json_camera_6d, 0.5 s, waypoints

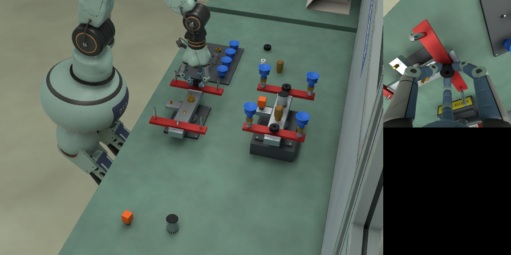R 18 -161 1888, 1 75 66, 98 -14 15, 22, tips 0 -19 146, 17 9 146, -16 10 146. Base. Camera 1230, -1 -75 -66
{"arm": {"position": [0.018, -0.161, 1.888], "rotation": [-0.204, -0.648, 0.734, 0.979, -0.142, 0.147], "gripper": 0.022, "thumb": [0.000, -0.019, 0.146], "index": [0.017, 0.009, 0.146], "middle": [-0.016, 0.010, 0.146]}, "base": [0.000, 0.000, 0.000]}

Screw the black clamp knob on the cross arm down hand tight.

{"arm": {"position": [0.018, -0.162, 1.888], "rotation": [0.807, -0.395, 0.438, 0.590, 0.534, -0.606], "gripper": 0.008, "thumb": [0.000, 0.003, 0.134], "index": [-0.012, -0.007, 0.126], "middle": [0.012, -0.008, 0.126]}, "base": [0.000, 0.000, 0.000]}
